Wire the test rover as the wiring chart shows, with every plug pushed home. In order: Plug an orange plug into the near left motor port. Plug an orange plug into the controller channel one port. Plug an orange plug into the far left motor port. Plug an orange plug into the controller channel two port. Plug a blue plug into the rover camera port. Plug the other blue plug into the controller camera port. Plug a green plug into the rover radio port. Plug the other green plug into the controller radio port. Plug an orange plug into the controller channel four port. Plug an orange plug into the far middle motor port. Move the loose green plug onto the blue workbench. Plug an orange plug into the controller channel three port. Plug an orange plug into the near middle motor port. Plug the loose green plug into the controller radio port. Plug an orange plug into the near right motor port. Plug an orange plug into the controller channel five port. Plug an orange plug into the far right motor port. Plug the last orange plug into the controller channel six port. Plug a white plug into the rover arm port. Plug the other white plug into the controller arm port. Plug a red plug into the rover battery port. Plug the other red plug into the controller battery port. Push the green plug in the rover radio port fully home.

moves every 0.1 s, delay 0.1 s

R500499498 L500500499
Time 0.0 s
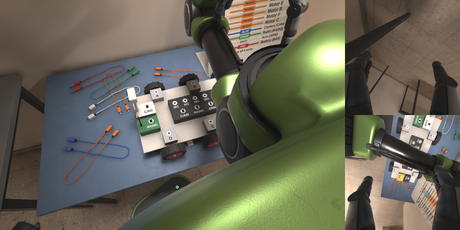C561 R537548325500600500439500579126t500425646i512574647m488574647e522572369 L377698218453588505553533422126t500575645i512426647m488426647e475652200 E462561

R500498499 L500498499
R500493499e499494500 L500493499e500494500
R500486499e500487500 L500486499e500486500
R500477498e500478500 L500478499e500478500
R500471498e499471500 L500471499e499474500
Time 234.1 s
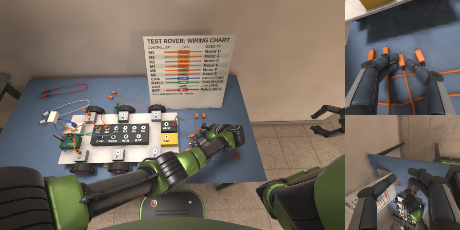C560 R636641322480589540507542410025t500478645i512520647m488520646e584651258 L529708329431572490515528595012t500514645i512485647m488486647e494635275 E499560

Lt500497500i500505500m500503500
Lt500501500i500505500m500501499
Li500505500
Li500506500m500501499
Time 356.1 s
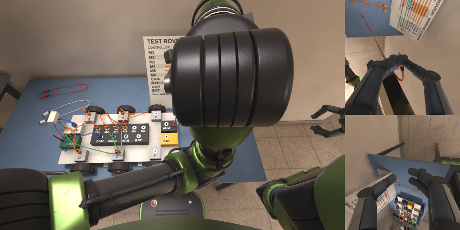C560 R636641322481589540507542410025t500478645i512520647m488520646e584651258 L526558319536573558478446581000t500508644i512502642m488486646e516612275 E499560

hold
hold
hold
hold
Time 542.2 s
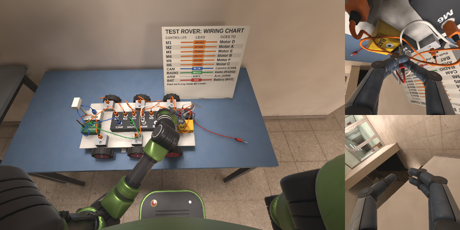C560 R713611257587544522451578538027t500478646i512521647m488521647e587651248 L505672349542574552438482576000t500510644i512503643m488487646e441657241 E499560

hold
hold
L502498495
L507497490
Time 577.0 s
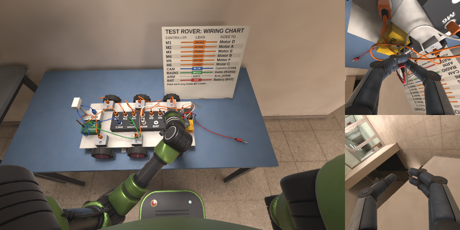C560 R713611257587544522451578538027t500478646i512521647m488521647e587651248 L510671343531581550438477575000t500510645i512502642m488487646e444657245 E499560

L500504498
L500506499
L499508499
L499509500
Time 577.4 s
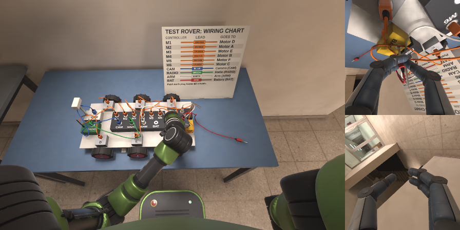C560 R713611257587544522451578538027t500478646i512521647m488521647e587651248 L510672342531580551437477575000t500510645i512502642m488487646e444657244 E499560

L499510499
L500510500
L500510499
L499510499t500488495i500502499m500518492
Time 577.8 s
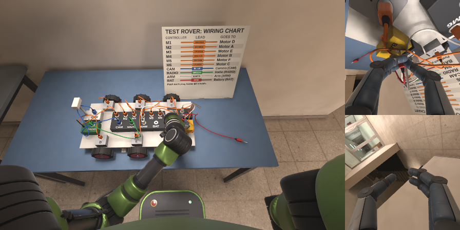C560 R713611257587544522451578538027t500478646i512521647m488521647e587651248 L510675343531580551437477575000t500510645i512502642m488488646e443657244 E499560

L499510499t500484492i500504497m500520490
L499510500t500481490i500507496m500522489
L500510500t500479489i500508495m500525488
L500510500t500477487i500510494m500527486
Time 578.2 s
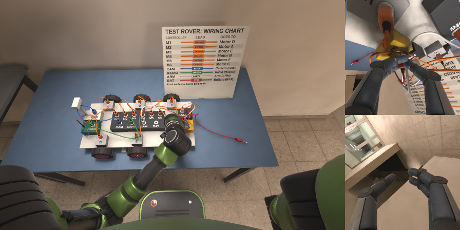C560 R713611257587544522451578538027t500478646i512521647m488521647e587651248 L510677343531580551437477574000t500509644i512503641m488487646e442657244 E499560

L500511500t500474485i500511493m500529484
L500510500t500472482m500526487
L500509500
L500509499
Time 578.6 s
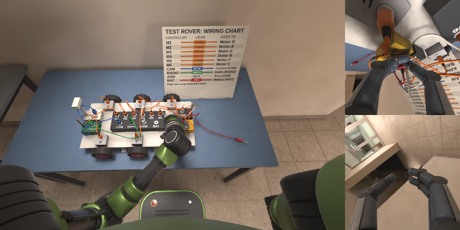C560 R713611257587544522451578538027t500478646i512521647m488521647e587651248 L510679343532580551437477574000t500508643i512505641m488487646e442657243 E499560

L500509499
L500509499
L500508499
hold
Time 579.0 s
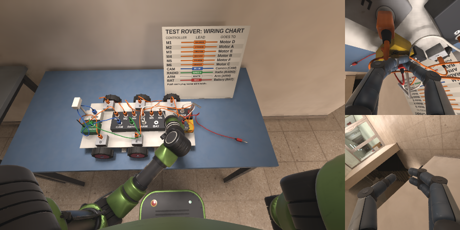C560 R714611257587544522451578538027t500478646i512521647m488521647e587651248 L510680343532580551437477574000t500508643i512505641m488487646e442657243 E499560

hold
L500503499
L500498499t500474483
Lt500482489i500502498m500520491
L500498499t500498498i500488503m500506497
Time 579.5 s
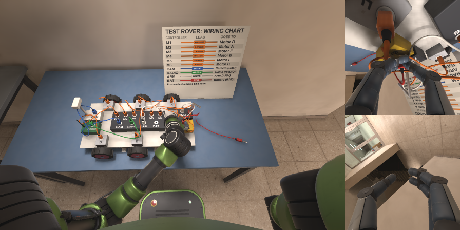C560 R713611257587544522450578538027t500478646i512521647m488521647e587651248 L510680343531580551437477574000t500508643i512505641m488487646e442657243 E499560

Lt500510502i500478506m500496500
Lt500512503i500479506m500495501
Lt500512503i500483505m500494501
Lt500507501i500488502m500497500
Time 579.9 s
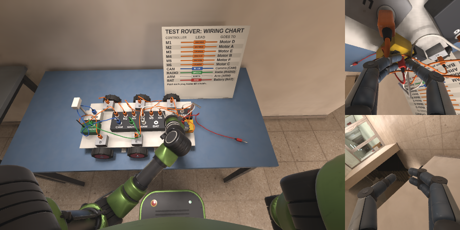C560 R713610257587544522451578538027t500478646i512521647m488521647e587651248 L510680343531580551437477575014t500517645i512489645m488483647e442657243 E499560

Lt500502500i500489503
R498499501 Lt500499500i500489503
R493497507503497498500 L499496498i500489503
R486494516507494495500 L497491495t500499500i500488503
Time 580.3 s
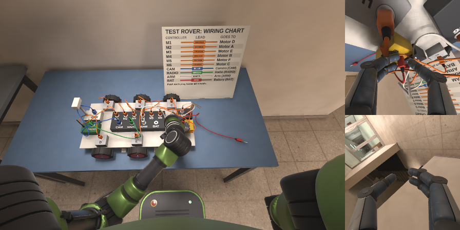C560 R713610257587544523451578538027t500478646i512521647m488521647e587651248 L510679343531580551437477575020t500520646i512485645m488481646e442657243 E499560

R476491526512490492500 L495481490i500488503
R469489534517486490500 L491470486
R462490541521483488500 L484455484i500499500
R458492545523481487500 L475444485501498500500i500506499
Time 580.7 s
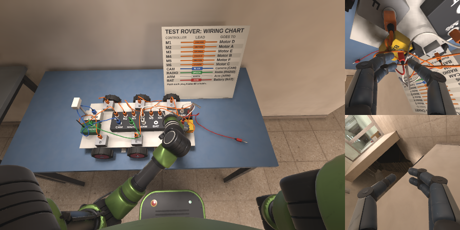C560 R706608266587533537453577542027t500478646i512521647m488521647e581653248 L508673340531580551437477575025t500520646i512474648m488481646e441657242 E499560

R453496549520482484500 L460441495503492499500i500507499
R450500550515483482500 L446446507506485498500i500506499
R447505549510485480500 L435456519509480497500
R446509547508486479500 L429465526511477497500
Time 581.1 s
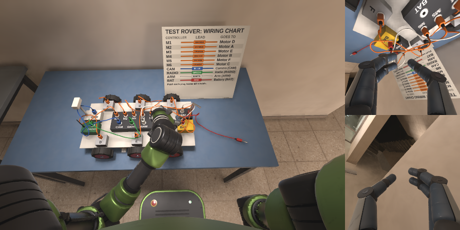C560 R692606283581509558457575549027t500478646i512521647m488521647e566656248 L496655339527578556430476568022t500520646i512480647m488481646e440657241 E499560

R448514541512486481500 L426471530512475497500
R452517536518484485500 L424475531512474497500
R460518528524482491500 L424477533512473497500
R469516522528481496500 L425478534512473497500
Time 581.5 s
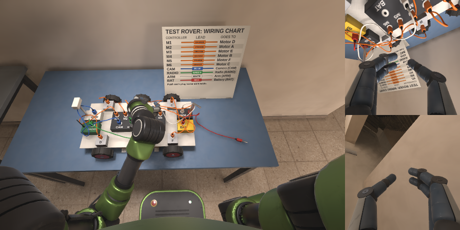C560 R674611297568481570463574556027t500478646i512521647m488521647e550657245 L469644350511568572413472540021t500520646i512481647m488481646e441657240 E499560

R476515516530481501500 L425478534512474498500
R479514513530481504500 L425478533511475498500
R481514512530481505500 L423478532511476498500
R481514511530482505500t500496500i500504500m500504500 L422477532510478498500
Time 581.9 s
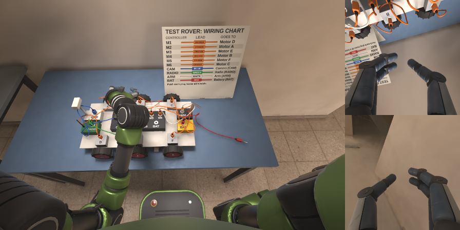C560 R666615302554458573449552568027t500478646i512521647m488521647e547657244 L445637362492559580405472511021t500520646i512481647m488481646e444657246 E499560

R481514511530482506500t500488500i500512500m500512500 L422478533509480498500
R480515511530482507500i500512500 L423478533508483498500
R479516511530482507500 L423479533507485499500
R478516510530483508500 L423479532506488499500
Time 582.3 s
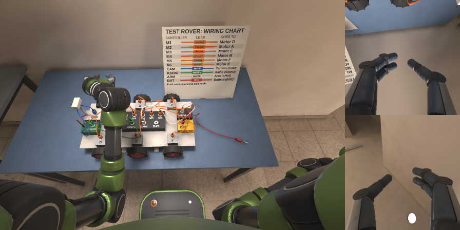C560 R661619306544440567434528570047t500467646i512531647m488531647e547657243 L423631371479553582404474492021t500520646i512481647m488481646e445656255 E499560

R478517510530483508500 L424479532505490499500
R479517510530483509500 L427479531504492499500
R478517510530483509500 L437481527503493500500
R478517511530483510500 L449484522502495500500
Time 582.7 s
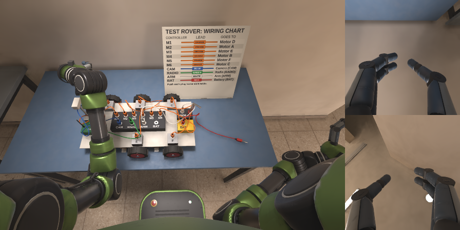C560 R654624309539424551420499560051t500466646i512533647m488533647e548657242 L400624381470549582405476480021t500520646i512481647m488481646e441654269 E499560

R478517511529484510500 L467490514
R478518511529484511500
R477518510529484511500
R476518509530484512500
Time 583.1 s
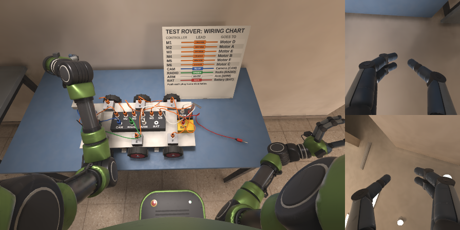C560 R647630312541414531413472540051t500466646i512533647m488533647e549657241 L389621386468548582406476477021t500520646i512481647m488481646e437651277 E499560

R475518510530485513500
R475519510529485514500
R475520511529485514500
R475521510528486515500
